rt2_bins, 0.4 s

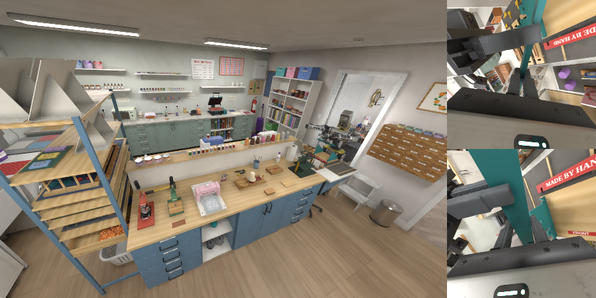R 442 20 279, 31 64 -71, -29 -64 -71, 37. L 496 -19 304, -29 -64 -71, 66 40 -63, 8. Base. Camera 2803 784 1199, -50 -71 -49, -84 55 5

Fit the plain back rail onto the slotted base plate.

0 126 124 133 128 128 128 125 128 128 128 128 128 128 255 128 128 128
